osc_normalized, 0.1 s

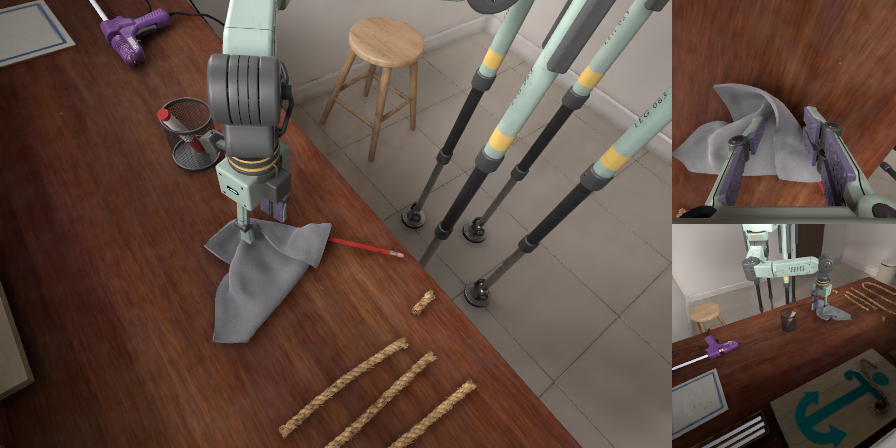R 526 472 789, 0 0 -100, -43 -90 0, 48. Camera 409 791 1312, 0 -54 -84, -98 -16 10

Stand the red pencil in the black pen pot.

[0.000, 0.000, 0.000, 0.000, 0.000, 0.000, 0.37]
